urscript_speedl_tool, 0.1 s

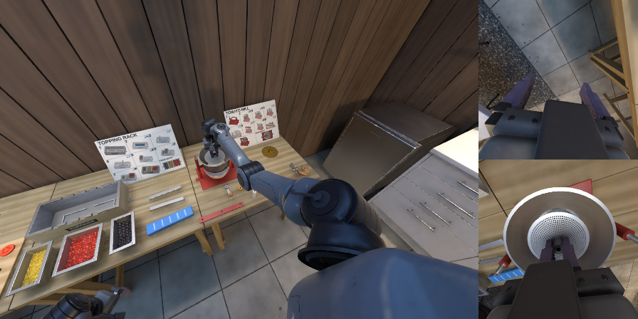R -148 688 660, 0 100 0, 95 0 32, 20. L -409 733 -22, 0 100 0, 28 0 96, 94. Base. Head -74 48. Camera 1670, 0 74 67, 100 0 0

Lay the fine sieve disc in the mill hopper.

speedl(in_tool([-0.002, 0.000, 0.025, 0.00, 0.00, 0.00]), a=5) # right
rq_move(255) # right
speedl(in_tool([0.000, 0.000, 0.000, 0.00, 0.00, 0.00]), a=5) # left
rq_move(0) # left
set_base([0.000, 0.000, 0.00])
set_head([0.00, 0.00])
